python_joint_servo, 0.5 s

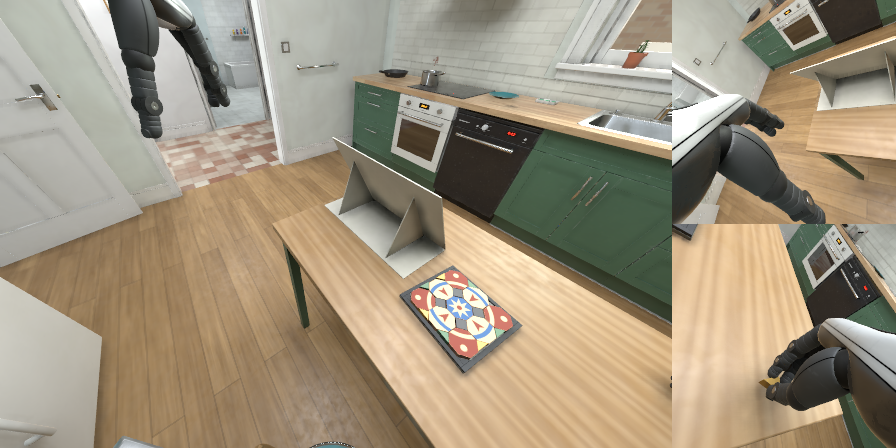R joints 102 99 -122 84 120 -30 -43, 375 -609 35, 0 0 -100, 99 12 0, 5, tips 15 37 125, 25 57 126, 6 57 125. L joints 122 50 -56 114 92 -116 61, 401 236 468, 0 0 -100, -100 0 0, 96, tips 15 12 123, 21 -106 124, 4 -106 125. Torso joints 299. Base. Camera 154 16 542, 73 14 -67, 19 -98 0
right.servo_j([1.774, 1.727, -2.135, 1.458, 2.103, -0.527, -0.752])
right.gripper.move(0.005)
right.move_thumb(0.015, 0.037, 0.125)
right.move_index(0.025, 0.057, 0.126)
right.move_middle(0.006, 0.057, 0.125)
left.servo_j([2.126, 0.877, -0.973, 1.985, 1.607, -2.017, 1.073])
left.gripper.move(0.096)
left.move_thumb(0.015, 0.012, 0.123)
left.move_index(0.021, -0.106, 0.124)
left.move_middle(0.004, -0.106, 0.125)
torso.move(0.299)
base.move(0.000, 0.000, 0.000)

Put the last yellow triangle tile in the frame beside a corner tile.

right.servo_j([1.818, 1.610, -2.079, 1.458, 2.237, -0.792, -1.130])
right.gripper.move(0.000)
right.move_thumb(0.016, 0.045, 0.122)
right.move_index(0.023, 0.052, 0.124)
right.move_middle(0.006, 0.054, 0.124)
